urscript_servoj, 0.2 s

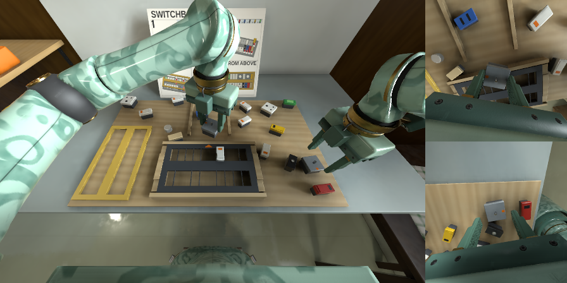R joints 89 70 -63 136 138 -127 8, 397 -284 875, -1 0 -100, -98 -20 1, 60. L joints 100 11 -71 98 137 -138 -70, 487 3 904, 1 0 -100, -46 -89 0, 44. Torso joints 178. Base. Head 0 54. Camera 215 0 1198, 58 0 -81, 0 -100 0
servoj([1.5462, 1.2226, -1.1015, 2.3677, 2.4117, -2.2114, 0.1416]) # right
rq_move(116) # right
servoj([1.7400, 0.1925, -1.2463, 1.7100, 2.3983, -2.4066, -1.2201]) # left
rq_move(153) # left
set_torso([0.178])
set_base([0.000, 0.000, 0.0000])
set_head([-0.0002, 0.9499])

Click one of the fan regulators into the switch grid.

servoj([1.5473, 1.2217, -1.1023, 2.3677, 2.4125, -2.2123, 0.1435]) # right
servoj([1.7315, 0.1492, -1.2452, 1.7357, 2.4071, -2.4186, -1.4578]) # left
rq_move(173) # left
set_base([0.000, 0.000, 0.0001])
